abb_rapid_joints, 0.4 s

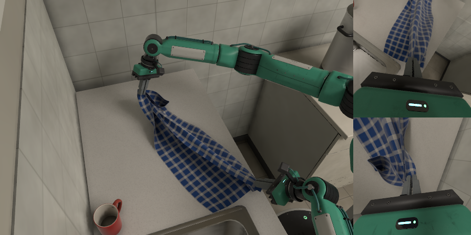R joints 77 59 -59 41 87 -82 -134, 700 -699 148, 34 17 -93, 86 36 37, 4. L joints 79 13 -93 122 39 -62 57, 428 -173 129, 35 -64 -68, -88 -47 -1, 2. Torso joints 694. Camera 835 175 973, -21 -63 -75, -95 31 1
T_ROB_R: MoveAbsJ [76.7,58.8,-58.8,41.3,86.5,-82.3,-133.7], vmax, fine, tool0;
T_ROB_R: g_MoveTo 3.8;
T_ROB_L: MoveAbsJ [78.8,12.7,-92.7,122.4,39.2,-62.1,57.0], vmax, fine, tool0;
T_ROB_L: g_MoveTo 2.4;
Set_torso [694.0];

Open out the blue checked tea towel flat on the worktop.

T_ROB_R: MoveAbsJ [76.5,59.1,-58.7,41.7,86.7,-81.9,-133.7], vmax, fine, tool0;
T_ROB_R: g_MoveTo 6.4;
T_ROB_L: MoveAbsJ [78.8,12.7,-92.7,122.4,39.3,-62.0,56.9], vmax, fine, tool0;
T_ROB_L: g_MoveTo 0.0;
